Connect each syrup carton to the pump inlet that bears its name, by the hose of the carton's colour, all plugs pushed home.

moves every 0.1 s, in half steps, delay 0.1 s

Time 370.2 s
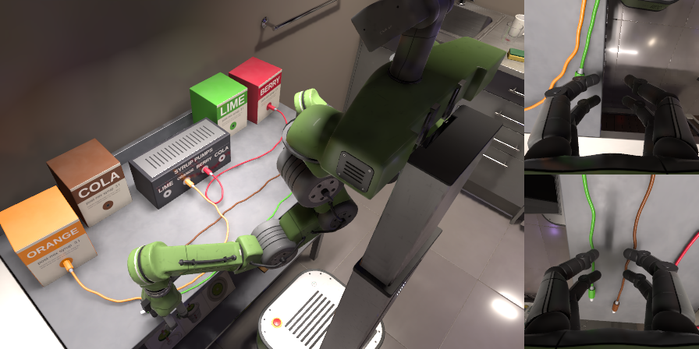C546 R541740495501600502416500555034t519475647i518525647m482525647r482475647e603706459 L449740350498600499579501439034t519525647i518475647m482475647r482525646e515704382

hold
hold
hold
hold
R504500499
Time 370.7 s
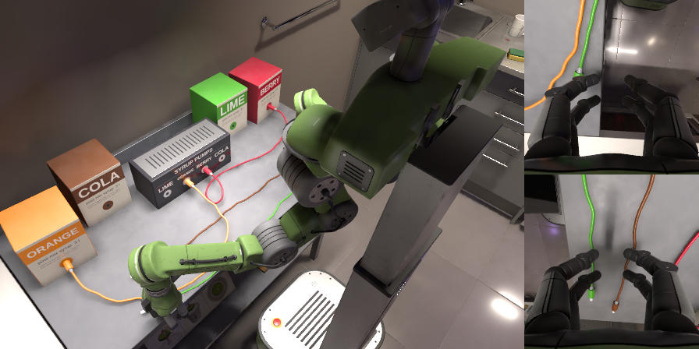C546 R541740495501600502416500555034t519475647i518525647m482525647r482475647e603705459 L449740350498600498579500439034t519525647i518475647m482475647r482525646e515704382

hold
hold
hold
B499499496
B497498482
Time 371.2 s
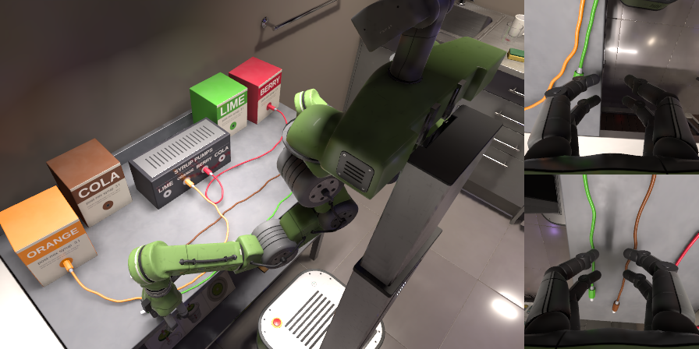C546 R541740495501600502416500555034t519475647i518525647m482525647r482475647e603706459 L449740351498600498579500439034t519525647i518475647m482475647r482525646e515704382

B495496465
B493494454
B493493454
B495495465
